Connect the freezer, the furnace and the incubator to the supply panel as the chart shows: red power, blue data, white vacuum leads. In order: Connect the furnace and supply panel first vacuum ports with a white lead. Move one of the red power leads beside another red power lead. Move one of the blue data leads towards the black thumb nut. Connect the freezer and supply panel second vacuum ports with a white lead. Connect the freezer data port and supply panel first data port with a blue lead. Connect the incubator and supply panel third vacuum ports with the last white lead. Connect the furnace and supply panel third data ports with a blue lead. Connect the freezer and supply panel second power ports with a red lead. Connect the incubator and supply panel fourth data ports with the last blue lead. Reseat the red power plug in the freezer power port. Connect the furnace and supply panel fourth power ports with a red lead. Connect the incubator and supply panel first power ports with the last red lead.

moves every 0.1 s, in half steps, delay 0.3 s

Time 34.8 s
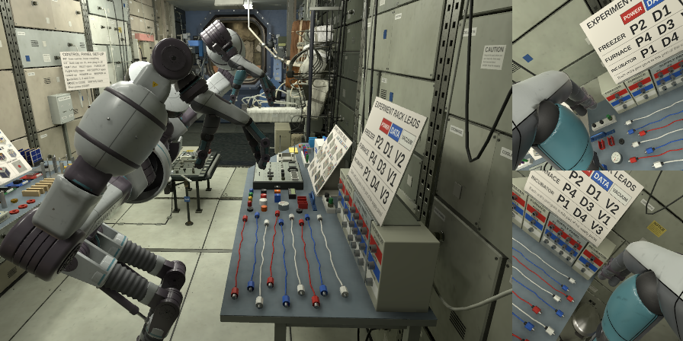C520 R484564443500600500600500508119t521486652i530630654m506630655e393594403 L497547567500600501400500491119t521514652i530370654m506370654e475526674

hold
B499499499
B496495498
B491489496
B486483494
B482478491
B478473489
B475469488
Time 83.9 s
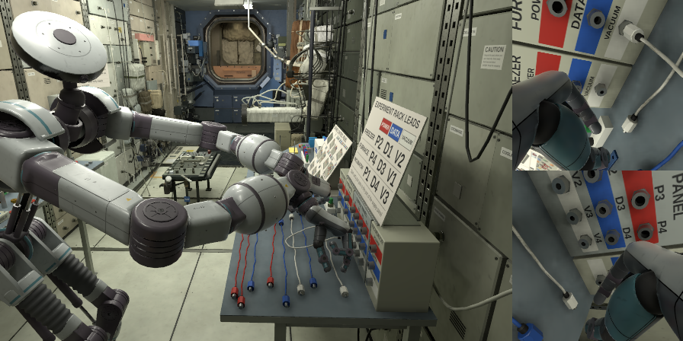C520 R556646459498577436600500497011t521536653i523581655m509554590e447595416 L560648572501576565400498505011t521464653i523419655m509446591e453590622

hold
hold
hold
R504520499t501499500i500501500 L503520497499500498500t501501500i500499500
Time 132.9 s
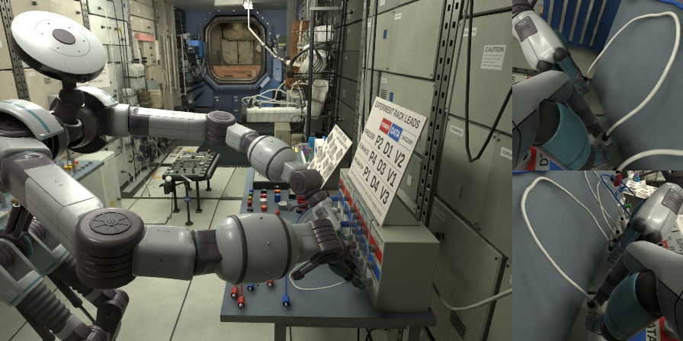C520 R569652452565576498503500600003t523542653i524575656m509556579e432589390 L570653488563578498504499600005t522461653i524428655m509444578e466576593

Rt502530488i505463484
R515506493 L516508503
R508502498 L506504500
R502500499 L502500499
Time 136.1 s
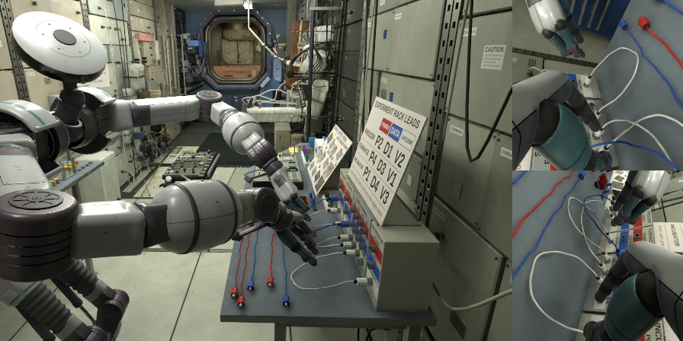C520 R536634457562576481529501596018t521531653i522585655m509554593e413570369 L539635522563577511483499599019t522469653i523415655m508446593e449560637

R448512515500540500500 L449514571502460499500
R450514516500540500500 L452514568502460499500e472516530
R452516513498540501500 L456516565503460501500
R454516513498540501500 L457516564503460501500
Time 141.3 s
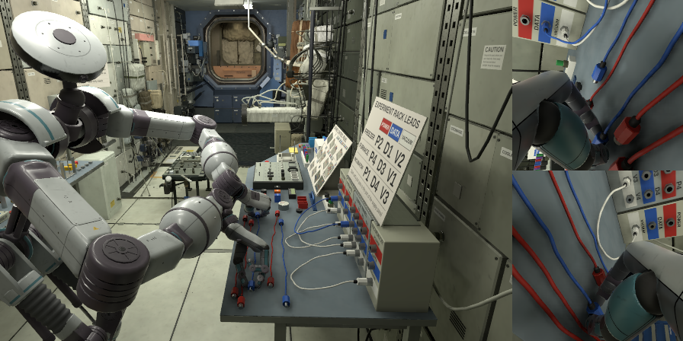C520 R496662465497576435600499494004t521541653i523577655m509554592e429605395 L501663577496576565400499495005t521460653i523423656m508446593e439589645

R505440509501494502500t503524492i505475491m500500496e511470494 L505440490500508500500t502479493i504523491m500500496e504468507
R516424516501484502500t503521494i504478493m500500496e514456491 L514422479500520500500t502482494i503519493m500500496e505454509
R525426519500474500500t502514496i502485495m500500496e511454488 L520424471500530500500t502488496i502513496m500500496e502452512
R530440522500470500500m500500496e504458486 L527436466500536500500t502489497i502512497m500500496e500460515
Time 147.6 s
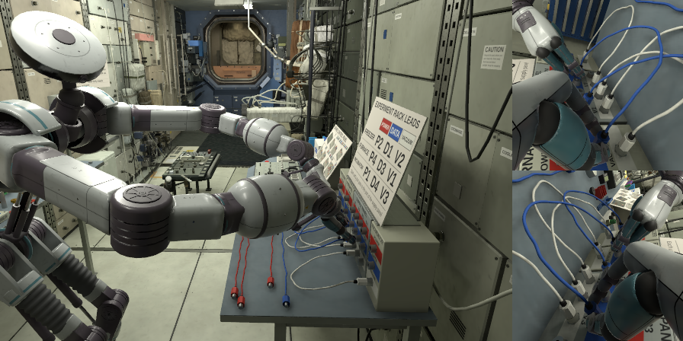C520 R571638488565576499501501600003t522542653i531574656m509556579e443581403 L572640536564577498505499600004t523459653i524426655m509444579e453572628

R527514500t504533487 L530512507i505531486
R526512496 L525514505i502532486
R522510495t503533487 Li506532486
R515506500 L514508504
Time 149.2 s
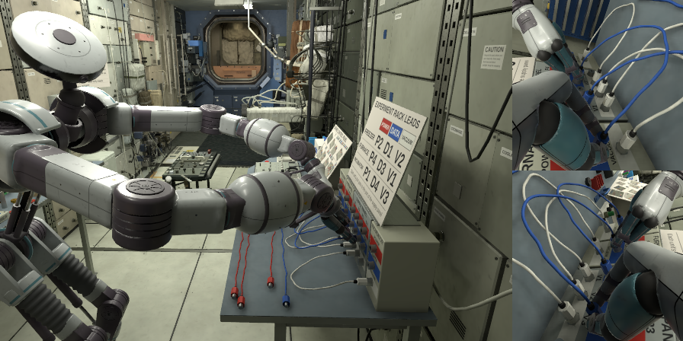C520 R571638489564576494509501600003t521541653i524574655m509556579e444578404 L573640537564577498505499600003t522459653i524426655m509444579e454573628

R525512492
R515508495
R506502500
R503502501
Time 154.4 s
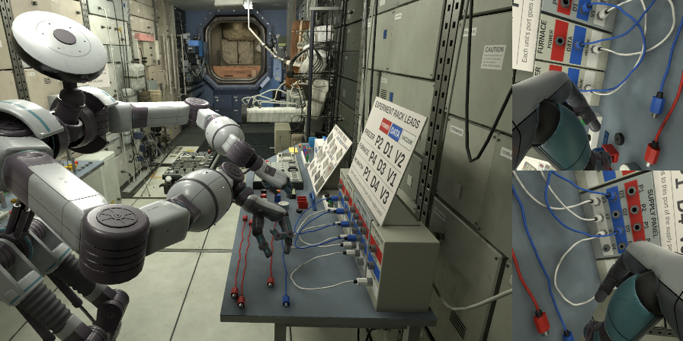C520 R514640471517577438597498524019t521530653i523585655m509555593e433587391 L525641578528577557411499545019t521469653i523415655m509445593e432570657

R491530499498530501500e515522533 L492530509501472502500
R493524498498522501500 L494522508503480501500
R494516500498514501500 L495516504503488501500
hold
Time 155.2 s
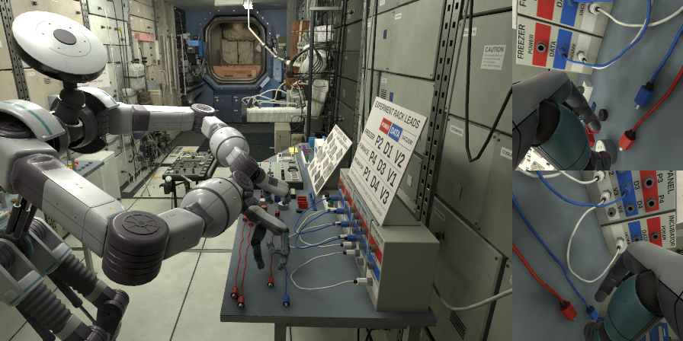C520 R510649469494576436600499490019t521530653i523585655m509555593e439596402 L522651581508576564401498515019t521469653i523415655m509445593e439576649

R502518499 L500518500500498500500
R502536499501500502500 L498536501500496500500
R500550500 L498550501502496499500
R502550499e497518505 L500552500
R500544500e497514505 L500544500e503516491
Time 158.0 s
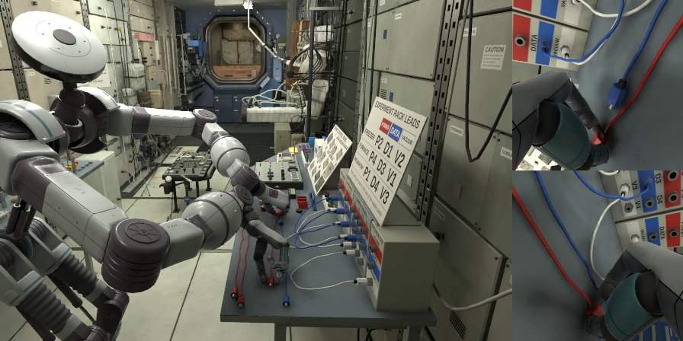C520 R510661469494576436599499490006t521539654i523577657m509555593e438601404 L522663581508576564401500513005t521459653i523422656m509445593e440582646

R510420518500486500500t502520494i504479493m500500496e512456492 L507418489500514500500t502477492i504525491m500500496e493458517
R516412524500474500500t501513497i502486496m500500496e511446488 L511410488500524500500t502484495i503518494m500500496e487450525
R522416529500466500500m500500496e508446485 L517416486500532500500t502487496i503514496m500500496e482452529
R524432528501462502500t502515496i502485495m500500496e500454481 L520430489500536500500t502485496i503515495m500500496e477460533
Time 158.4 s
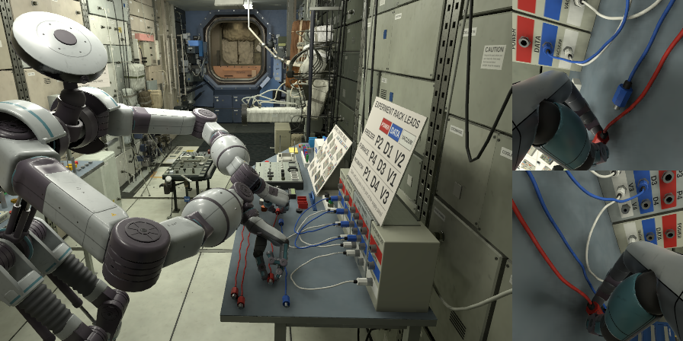C520 R510657470494577436600499490002t521541653i524575656m509554589e438600404 L522658581508576564401499514003t521458653i523425656m509446588e439580647

R528444527501460502500t503518494i503482494m500500496 L522442489500538500500t502482495i503518494m500500496
R528448527500458500500t503520493i504479493m500500496 L522446491498538501500t503480494i503520493
R528450527502458499500t503523492i503477492m500501497 L520448491498538501500t503477492i503523492m500499498
R526450528502458499500t503525491i504475490m500501498 L520450491498538501500t503475491i504525491m500499498
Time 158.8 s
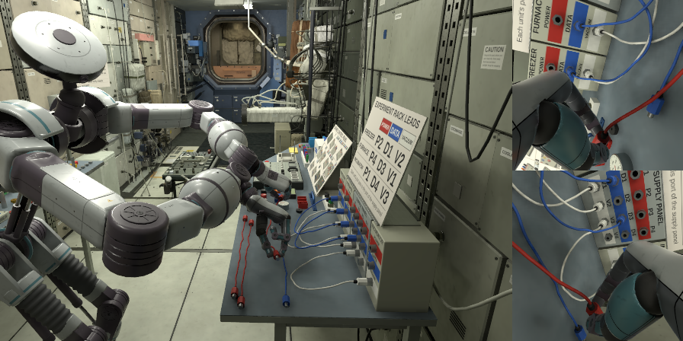C520 R515641475508576436599500512003t521541654i524575656m509554584e440589401 L525642578521576561406499533003t521459653i524425656m509446583e436571652

R527450525502460499500t503527490i504472489m500501499e490464476 L521450493500538500500t503472490i504527489e474470525
R527452525502460499500t504527490m500501499e490464476 L523454493498538501500t504473490e476468522
R531454524503458501500e488468475 L525454492498538501500
R531458524503458501500t504526490e489474478 L525458494498538501500
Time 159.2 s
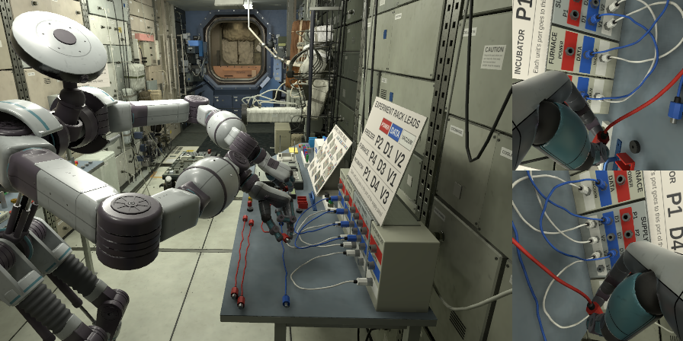C520 R521630481526576440592500540003t521542653i524575656m509555579e439583397 L530631576536576554418499557003t521458653i524425656m509445579e431566658

R533460523502458499500e490474482 L527458493498540501500
R535462523502458499500e491474484 L530462495498538501500
R539468523503458501500 L531466492498538501500
R543472522503458501500 L534474493500538500500
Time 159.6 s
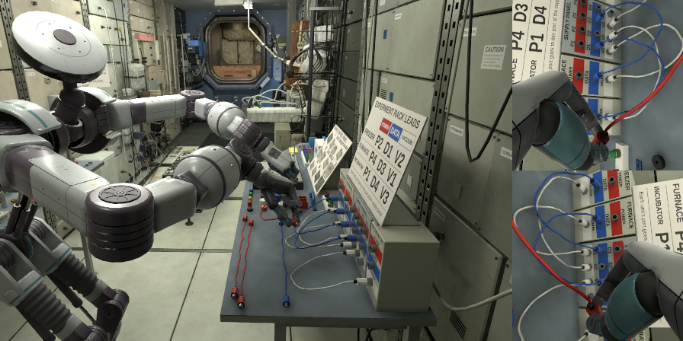C520 R527621487541576450577501564003t521542653i524575656m509556579e437576393 L535622573548577543435498576003t521458653i524425656m509445578e427560662

R547480523502458499500 L538480494500538500500
R553490521502458499500 L544490492498538501500
R562508522503458501500 L552506492498536501500
R574522521503460501500e518492524 L561524493498536501500
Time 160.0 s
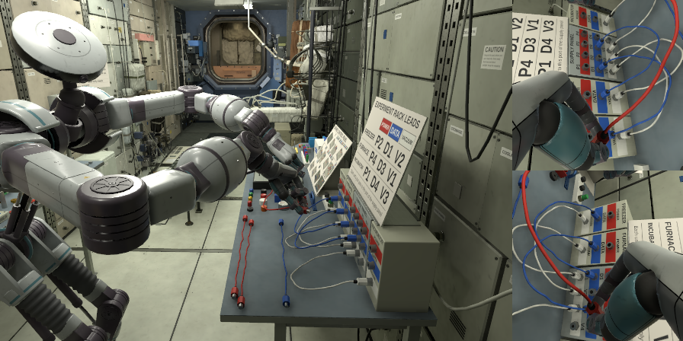C520 R535614492554576463556501583003t521542653i524574656m509556579e436571391 L541615571558577528458498591003t521458653i524425656m509445578e426555663

R582540520502460499500e526502536 L569540493500536500500
R585548517502462499500e528510541 L574548495500532500500
R579550510502470499500 L568550495500528500500
R567538506502476499500 L560538496499522498500
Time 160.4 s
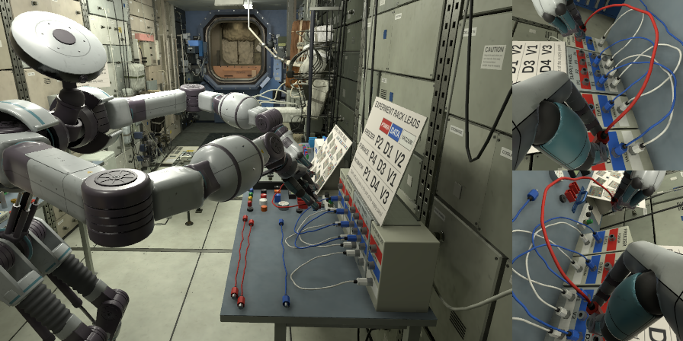C520 R547614498561576480530501595003t521542653i524575656m509556578e438569394 L551616569562577512482499598003t521458653i524425656m509445578e430554659

R549528501502484499500 L543526497499514498500
R533518498 L531516498
R516510497499496498500 L515506500501502497500
R504502499499498498500t504523492i504476491 L504502499t504480493i504520493
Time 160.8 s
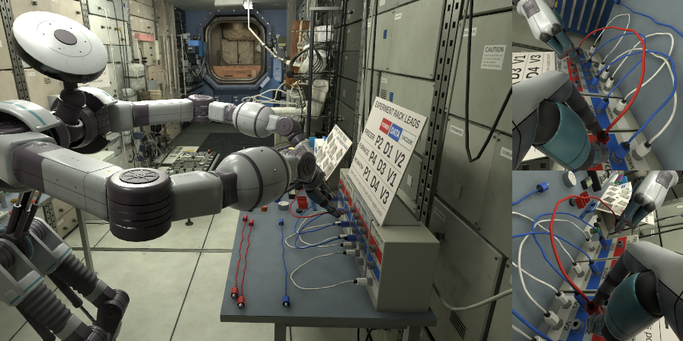C520 R563623501564576494508501600003t521542653i524575656m509556579e444573402 L565625567563577499502499600003t521458653i524425656m509445578e439566650

Rt504516495i503483494m500500499 Lt503487496i502513496m500499499
Rt504513497i502487496 L500498500500500500500t503486496
Rt503513497 L500500500
Lm500500501
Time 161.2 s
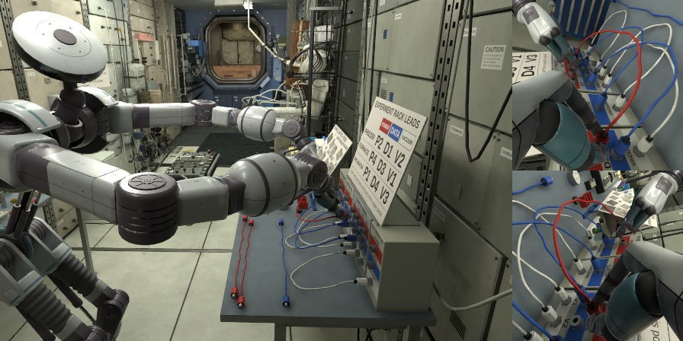C520 R567626501565576497504501600003t521542653i524575656m509556579e446576406 L569627567564577497505499600003t521458653i524425656m509445578e441569646

Rt501514496m500500501
hold
hold
hold
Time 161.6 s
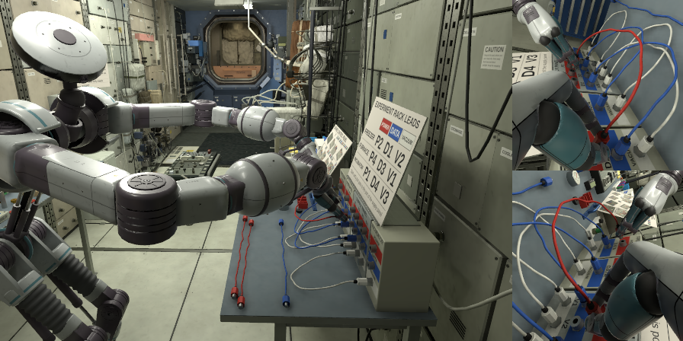C520 R567626501565576497504500600004t523541654i524575656m509556578e446576406 L569627567564577497505499600004t522459653i524425656m509444578e441569646

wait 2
R506498500 L506498500501500502500
R513496502501500502500 L513496500
R515496501 L516498497499500503500
R515500500 L515502500e509496489
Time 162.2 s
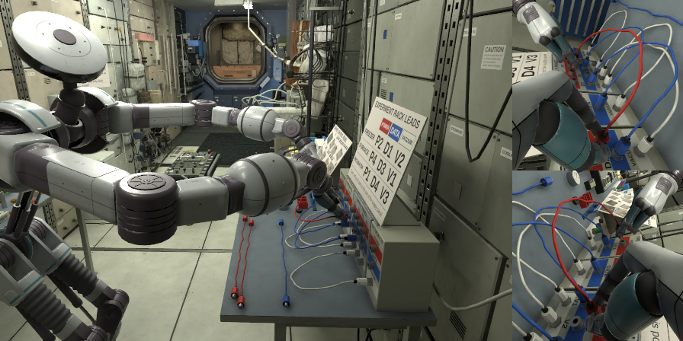C520 R567626501565576497504500600004t523541654i524575656m509556579e446576406 L569627567564577497505499600004t522459653i524425656m509444579e441569646

R512502498 L511502501
R510500499e504494507 L511498501
R510500499t500517495i502484495 L511502501t501485495i502515495
R512504498t501519494i503481494 L513504500
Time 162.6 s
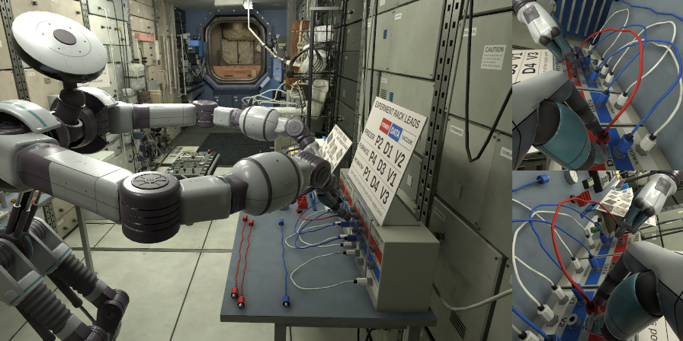C520 R569625501564577497504500600004t523541654i524575656m509556579e447576408 L572627567563578497505500600004t522459653i524425656m509444579e443569644

R511506496t501522493i503479493 L511506503t500482494i503517494
Rt501524491i504476491 Lt500480493i503520493
Rt501526490i504474490 Lt500477492i504523492
Rt501527490i504472489 L507504502t500475491i504525491
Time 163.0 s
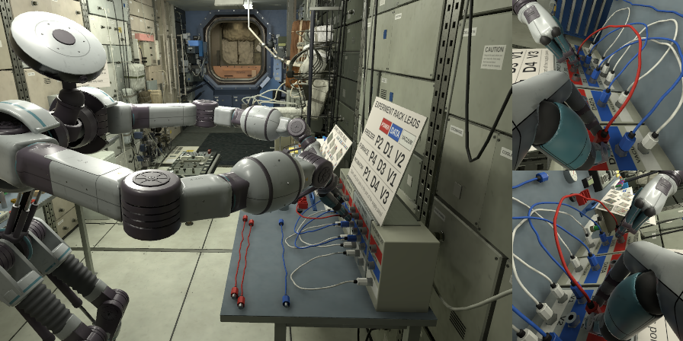C520 R570625501564577497504500600004t524541654i524575656m509556579e448576409 L573626567563578497506499600004t524458653i524425656m509444579e445569642

Lt501473490i505528490
R510504497t502531488i506468487 L509506503t502469488i506532487
R517506495t502532487i507466486 L516508505t502467487i506533486
R525508492500498500500t502533486i507466485 L525510507502502499500i506534485
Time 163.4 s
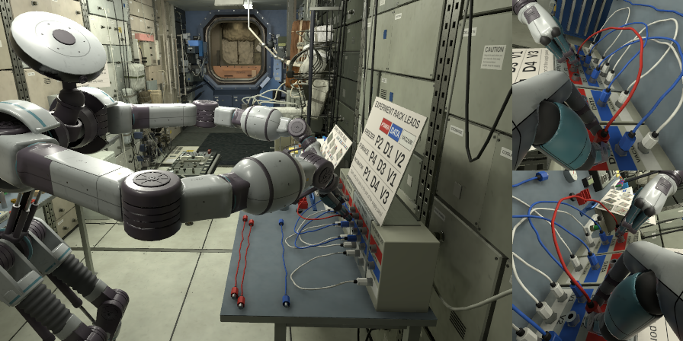C520 R571625501564577497504500600003t524542653i523575656m509556579e448576409 L573626567563578497506499600003t523458653i524425655m509444579e445569642

R528510489 L528512508
R530512488t501532487 L530514507
R530512488i507465484 L530514507i506535485
R523512493 L521512506
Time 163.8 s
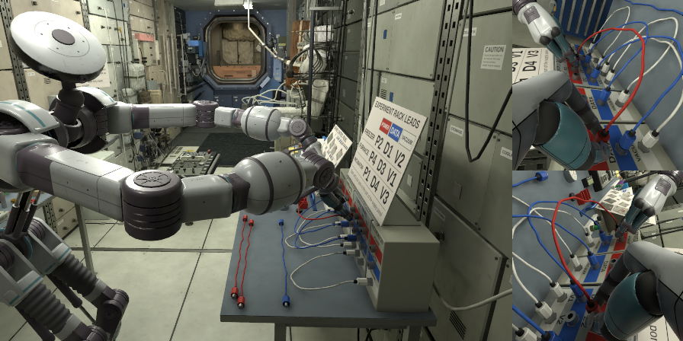C520 R571625501564577498503500600003t524542653i524575656m509556579e448577410 L574626567563578497506499600003t524457653i524425656m509444579e445570641

R513506496 L511508503500498500500
R506502498 L503506501
R500500500 L498504501
R498500501 L496502499
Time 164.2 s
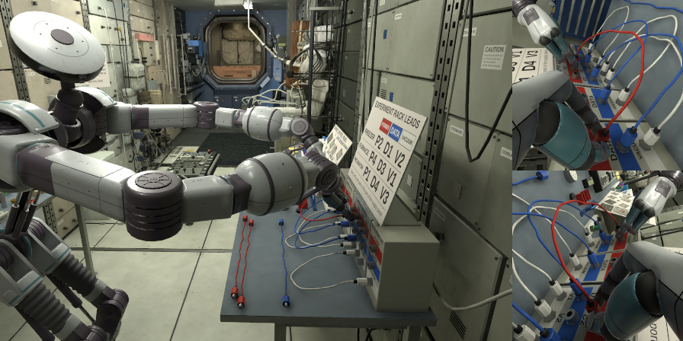C520 R573625500564577499502500600002t524543653i524575656m509556579e449578412 L575626567563578496507499600003t524457653i525424656m509444579e446571640

hold
L497502499
Rt502528489i506469487
Rt501521492i505476491m500500499
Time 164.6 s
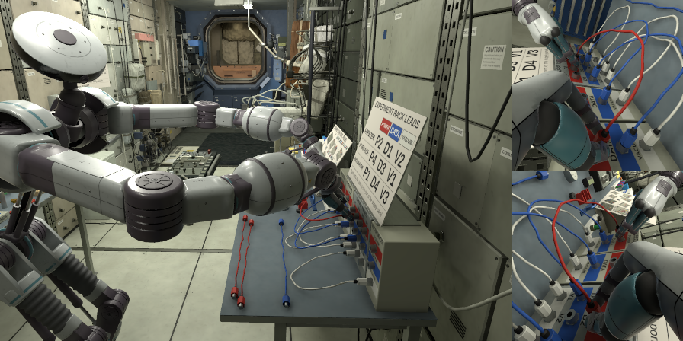C520 R572625500564577498503500600003t524542653i524575655m509556579e448577410 L575626567563578497507499600003t523457653i525425656m509444579e445570641

Rt500514496i503483495 Lt503471488i505532486
Rt500507498i501492498 Lt501486496i502515495
R500500500t500501500i499500500m500500501 L500502500t501500500i501500500
Rt500501500i499500500m500500501 L502500499t501500500i501499500
Rt501500500i500501500 Lt500501500
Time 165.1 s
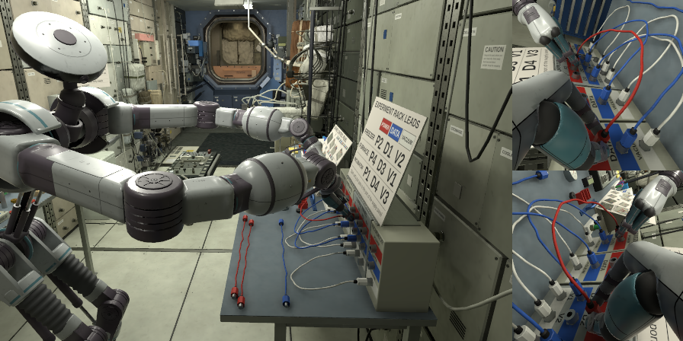C520 R572625500564577498503500600004t524541653i526575656m509556578e448577410 L575626567563578497506499600003t523457653i524425656m509444579e445570641

Ri499500499 Li500500499
Rt500499499i499501499 Lt500501500i500499500
R490486501t500495499i499505499m500499502 L489486499t500505499i499495499m500501502
R473466500t499491499i499509499m500501505e490472476 L473468500t499509499i498492499m500501507e483474526
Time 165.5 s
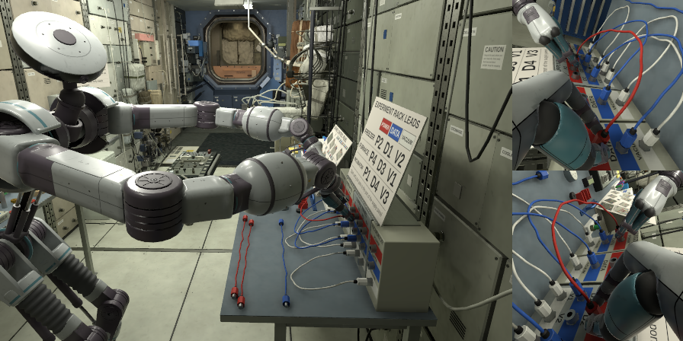C520 R572625500564577498503500600007t523539654i524577656m509556579e448577410 L575627567563578497507499600006t523460654i524422656m509444579e445570641

R450452487500504500500t498491500m500500506 L450452501t499511499e471464541
R428452466500510500500t498495500i499504500m500497507 L431452501t499506500i499496500m500500507e460464551
R421470443500518500500i500501500m499498508 L423466495500496500500m500501506e458468551
R425488430501526502500 L425486490500492500500t500499501m500501506e458470547
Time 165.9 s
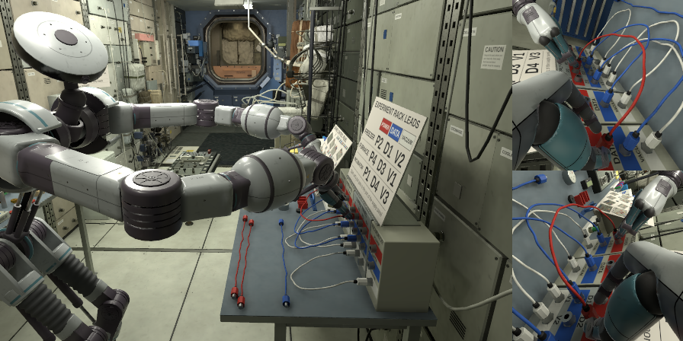C520 R569621501564577498503500600016t523534653i523583655m509556582e447575408 L572623567563578497506499600015t522466653i523417655m509445583e444568643

R435504428501532502500i500499500m499502504 L437500487501482502500i500501500e465466536
R444504436501536502500t500501500m500500503e452498442 L446504488499472503500m500500503e471454528
R449508445499538503500m500500502 L452504488498466501500e477456520
R455504451498540501500 L455504489500466500500e480478517
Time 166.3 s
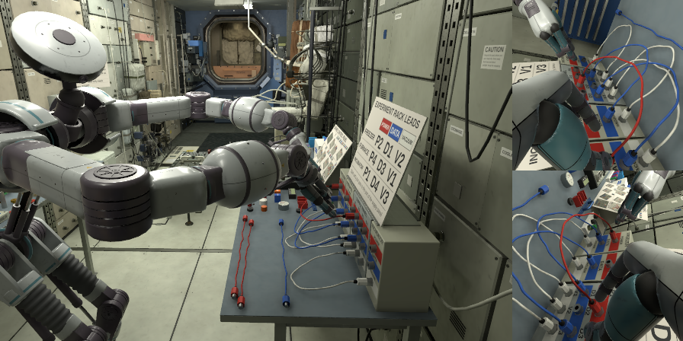C520 R554616489564576488518500598019t521530653i523586655m508554590e438567392 L557617566563577500502498600020t522470653i523414655m509446591e436561653

R459502456500538500500 L459502490500464500500e488496510
R461504458500538500500 L462506491501462502500
R464508459498538501500 L465508490500460500500
R466506460498538501500 L467504489500460500500
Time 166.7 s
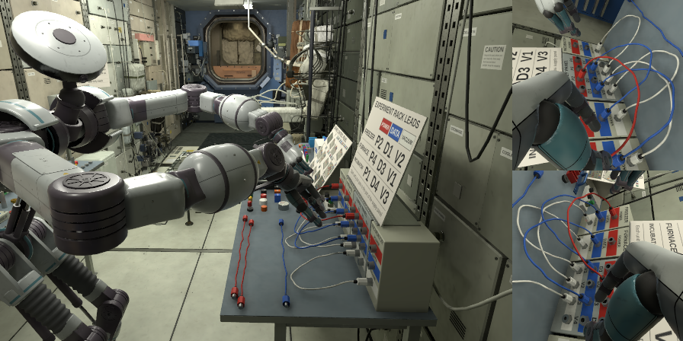C520 R544616477558576472543500590018t521531653i523585655m508554592e429567382 L547618564561578515479498598019t522469654i523415655m509446593e431554658

R467510462498538501500 L467508489500460500500
R469510464498538501500 L470508491500460500500
R470516465498536501500 L472516490502460499500
R473518467498536501500 L474518491502460499500e529510472
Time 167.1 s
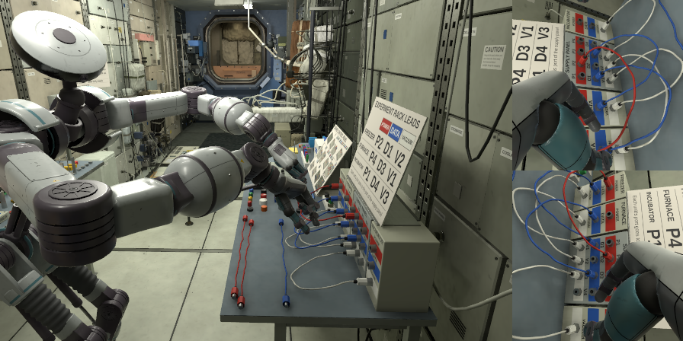C520 R536618468549577459565500576018t521531653i523585655m508554592e425569379 L540619563555578531453498588018t522469654i523415655m509446593e430556659

R475526468498536501500e506512504 L474526491502460499500e531510467
R476530470498536501500e509512508 L477528493502460499500e533514464
R479534473498536501500e510514512 L479536494502458499500e536520461
R479542475498536501500e511522515 L481542493502458499500e538522456
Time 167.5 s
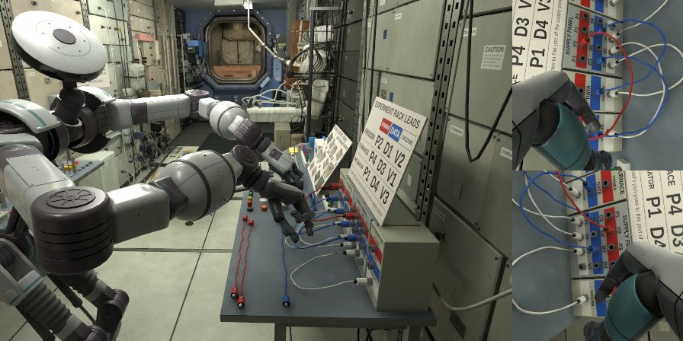C520 R530621460538577448582499558018t521531653i523585655m508554592e424572378 L534622562545577545431498572018t522469654i523415655m509446593e434560655

R483550478498534501500e514526519 L483550493502460499500e539526452
R485556480498534501500e516528522 L486556494503460501500e539530452
R486564483499532503500 L487564494503460501500e538536448
R489564485498532501500 L491564497503460501500e537538444
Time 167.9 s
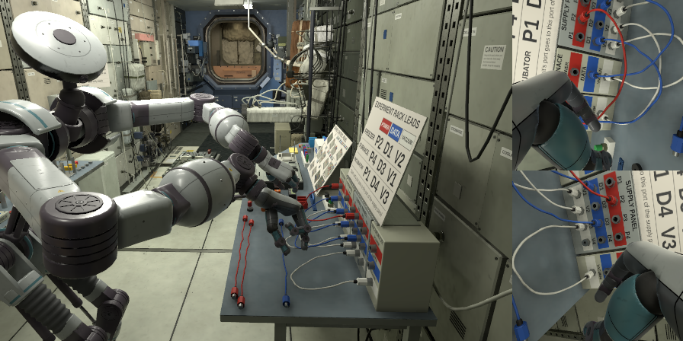C520 R525628454524577440593499536018t521531653i523585655m508554592e425576379 L529629562532577555413499550018t522469654i523415655m509446593e440563648

R489564487498530501500 L491566497503462501500e533540445
R491558486498530501500 L491562497503464501500e530530448
R493546490498524501500 L492550496502470499500e526516456
R493536492498518501500 L495538497502478499500e519512467
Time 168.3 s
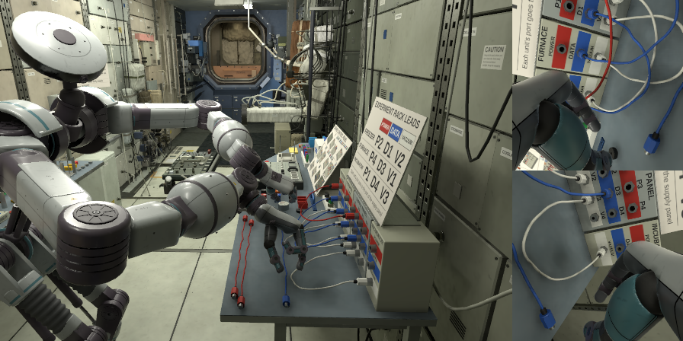C520 R521640451510577437599499514018t521531653i523585655m508554592e428582384 L526641561515577562403499525018t522469654i523415655m509446593e447570638

R496522493500510500500 L497522499501488502500
R497508499
hold
hold
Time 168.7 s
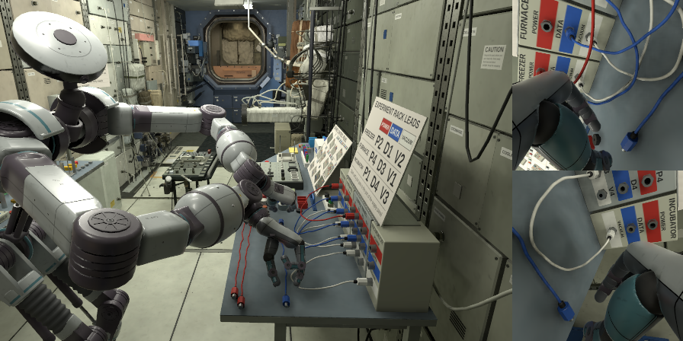C520 R520649448499576435600500499018t521531653i523585655m508554592e431587388 L524650561503576565400499506018t522469654i523415655m509446593e452574630

R500500500
R500506500 L500506500
R502522499500504500500 L498522501
R502538499498506501500 L499540503499498498500
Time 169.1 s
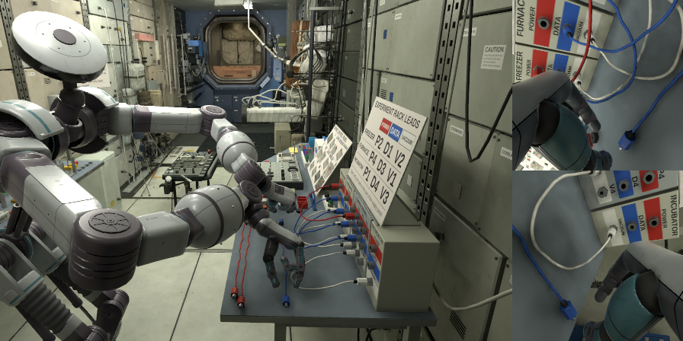C520 R519649448499577436600500498018t521531653i523585655m508554592e431588388 L524651561502576565400498505018t522469654i523415655m509446593e453575629

R502550499 L501550502
R502550499500502500500 L501550502e501522491
R500542500 L500540500e501516491
R500528500 L500528500e501510496
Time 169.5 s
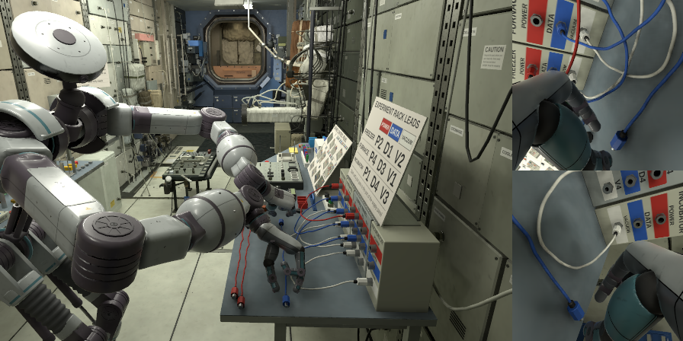C520 R519654448497576435600500495018t521531653i523585655m508554592e431590390 L524656561502576564400499505018t522469654i523415655m509446593e453577628

L500514500
hold
R500502500500500500500
hold
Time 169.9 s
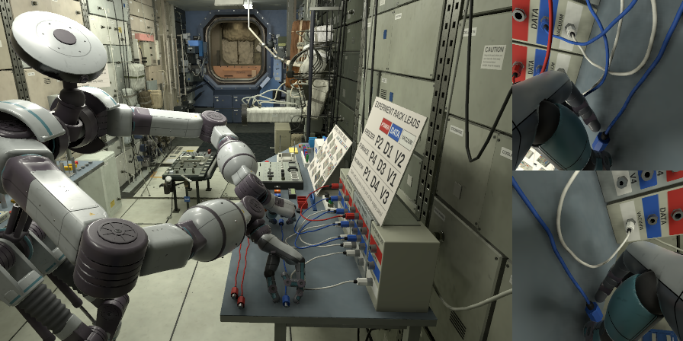C520 R520662448497576435600500495018t521531653i522585655m508554592e431594391 L524663561502576565400499504018t521469654i522415655m509446593e453581627

Rt500499501i500499500 Lt500499500i500501500
Rt500502500i501496500 L499504503501502502500t500495500i500504500
Rt500504500i501495500 L501504502501504502500t500494500i501506500
R500502500500498500500t500505500i501494500 Lt500494500
Rt500504500i501493500 L499504503501502502500t500495500i501507500
Rt500504500i501492499 Lt500495500i501508500
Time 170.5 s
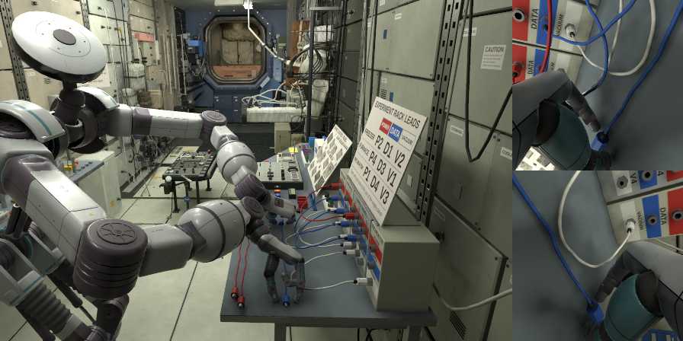C520 R520662448497576435600499495018t521531653i522585655m508554592e431595391 L524663561503576565400499505018t521468654i522415655m509446593e453581627

Rt500504500i501491499 Lt500495499i501509499
Rt500504500i501491499 Lt500495500i502511499
Rt500504500 Lt500500499i502511499
Rt500504500i501491499 Lt500501500i501510499
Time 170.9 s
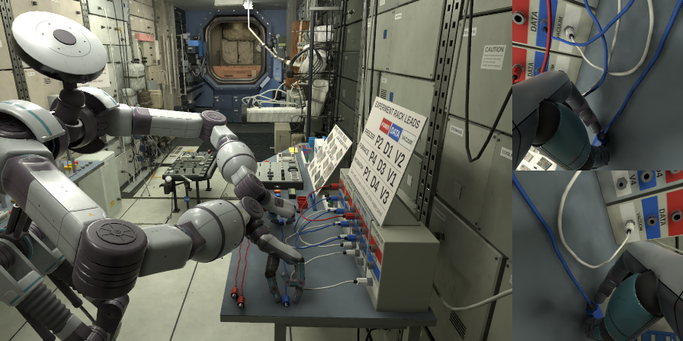C520 R520662448498576435600499496011t522536653i523582656m508554592e431595391 L524663561504576565400499507009t521461654i523417656m509446593e453581627

Rt500499500i501491499 Lt500497499i501509498
Rt500500499i501495499 Lt501490498i502513496m500500497
Rt500506498i501491497m500500499 Lt502484496i503517494m500501496
Rt501513497i502486496m500500496 Li503518494
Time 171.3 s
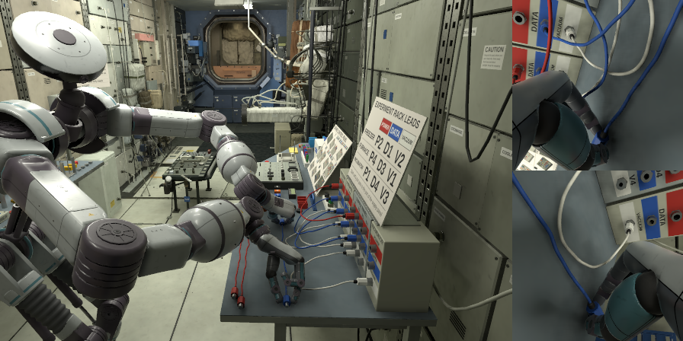C520 R520662448498576435600499496006t522540653i523578656m508554592e431595391 L524663561504576565400499507006t521460653i523422657m509446593e453581627

R498502501t501516496i503481494 Lt502484495i504521493m500500496
R499486503t503522492i505474490m500500496e504486499 L496488499t502477492i505528490m500500496
R499462504t503523492i505472489m500500496 L496464495t503475491i506530489m500500496
R506432504501492502500t503525491i505472489m500500496 L502434480500508500500t502476491i504528489m500500496
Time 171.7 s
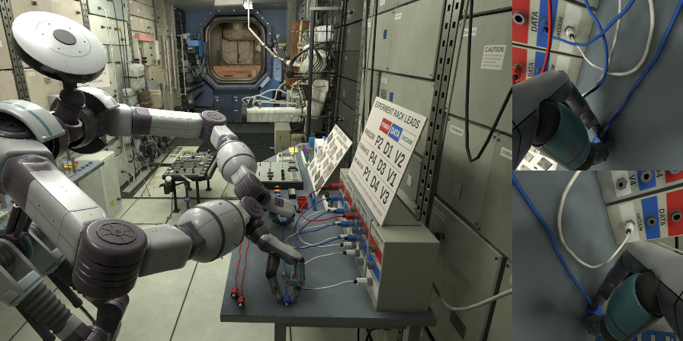C520 R520662448498576435600499496004t521541653i523577656m508554591e431595391 L524663561504576565400500507002t521457653i523423656m509447589e453581627

R508418504501482502500t503521493i503478492m500500496 L506418460500518500500t502483494i500520493m500500496e508456498
R513418500500472500500t502516495i501483494m500500496 L511416442500528500500t504488497i495514495m500500496e510452493
R513430496500466500500t503518494i500481493m500500496 L511426429501534502500t506487496i501513496m500500496e511456488
R517440493500462500500t504521493i502478492m500500496 L512440427501536502500t505485496i502514496m500499497e509466489
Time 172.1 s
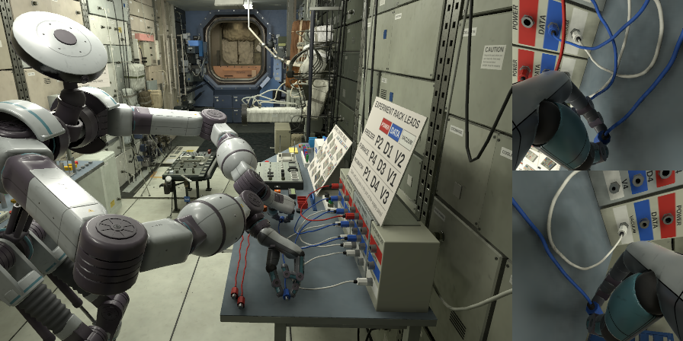C520 R520655449499576435600499498003t521541653i525575655m508554586e431591390 L524657560505576565400499509001t520457653i531425656m509446584e453578628

R518444492500462500500t504524492i504476491 L515446428498538501500t504481495i503516495e508464491
R516450491501462502500t504526491i504474490m500501498 L515450430498538501500t503479493i503519493m500498499
R517450493503462501500 L515448430498538501500t503477492i504522492
R518452490503460501500e462464460 L515450428498538501500t503475491i504525491
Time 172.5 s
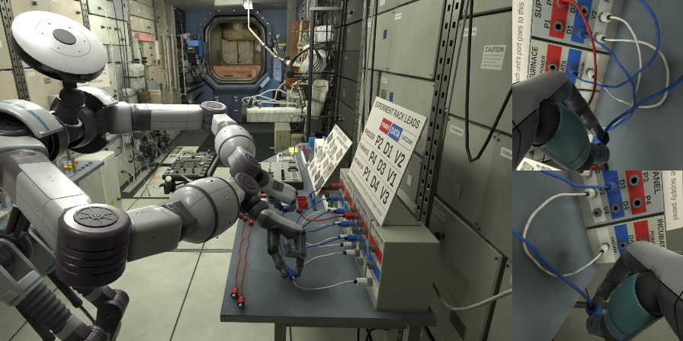C520 R523640449513576436598499520003t521541653i525574655m508554581e427582383 L527641547518576563405498530003t522459653i524425656m509446580e455569626

R518452490502460499500e463462463 L515452430498540501500t503472490i505527490
R518454490502460499500 L518454431498540501500
R518456490502462499500 L518454431497538499500
R520462489503462501500t505526490 L518462431497538499500t503473490i503527489e507478483
